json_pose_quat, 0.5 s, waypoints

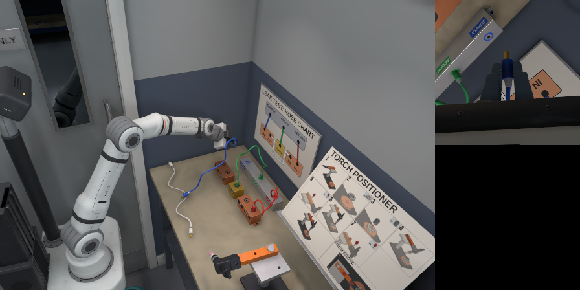R 721 306 1027, 69 23 -69, 25 82 52, 14. Camera 260 -825 1975, 25 74 -62, 95 -30 4
{"arm": {"position": [0.721, 0.306, 1.027], "rotation": [0.333, 0.219, 0.894, 0.208], "gripper": 0.014}}

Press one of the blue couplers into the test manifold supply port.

{"arm": {"position": [0.786, 0.311, 0.964], "rotation": [0.354, 0.100, 0.930, 0.021], "gripper": 0.000}}
